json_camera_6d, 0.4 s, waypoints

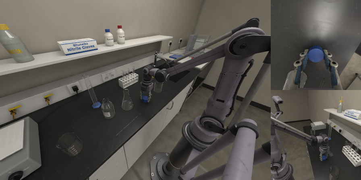R 77 64 693, 0 78 62, 83 34 -44, 45. Camera 499, 0 -79 -62
{"arm": {"position": [0.077, 0.064, 0.693], "rotation": [0.557, -0.516, 0.651, 0.830, 0.344, -0.438], "gripper": 0.045}}

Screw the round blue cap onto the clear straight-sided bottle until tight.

{"arm": {"position": [0.073, 0.027, 0.663], "rotation": [0.401, -0.569, 0.718, 0.916, 0.248, -0.315], "gripper": 0.035}}
